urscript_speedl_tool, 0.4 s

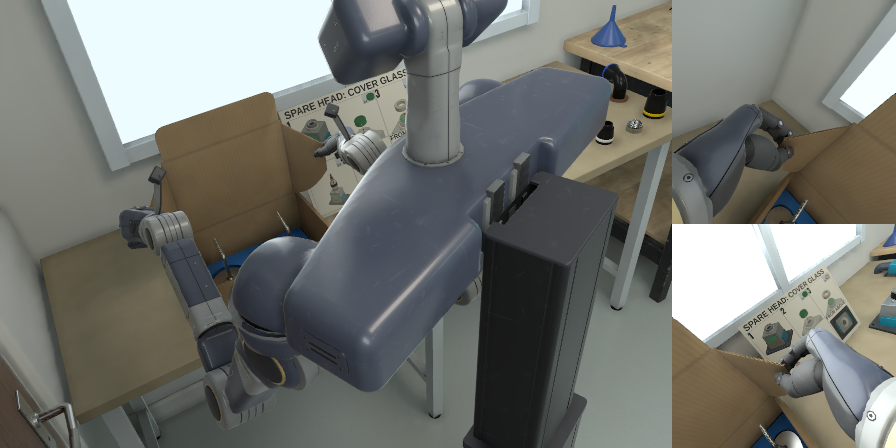R -115 714 1173, -75 53 39, 47 1 88, 0, tips 15 38 123, 19 49 123, 7 50 124, -10 42 56, -22 41 51. L -460 715 979, 5 53 84, 100 0 -6, 0, tips 16 -40 124, 26 -51 124, 8 -53 124, -10 -42 56, -22 -42 51. Base. Camera 1807, -7 62 78, 99 11 0

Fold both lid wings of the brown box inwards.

speedl(in_tool([0.016, -0.120, 0.027, -0.62, 0.01, 0.38]), a=5) # right
rq_move(255) # right
set_thumb([0.000, 0.000, 0.000]) # right
set_index([0.000, 0.000, 0.000]) # right
set_middle([0.000, 0.000, 0.000]) # right
set_ring([0.000, 0.000, 0.000]) # right
set_little([0.000, 0.000, 0.000]) # right
speedl(in_tool([0.014, 0.123, 0.025, 0.62, 0.00, -0.40]), a=5) # left
rq_move(255) # left
set_thumb([0.000, 0.000, 0.000]) # left
set_index([0.000, 0.000, 0.000]) # left
set_middle([0.000, 0.000, 0.000]) # left
set_ring([0.000, 0.000, 0.000]) # left
set_little([0.000, 0.000, 0.000]) # left
set_base([0.000, 0.000, 0.000])
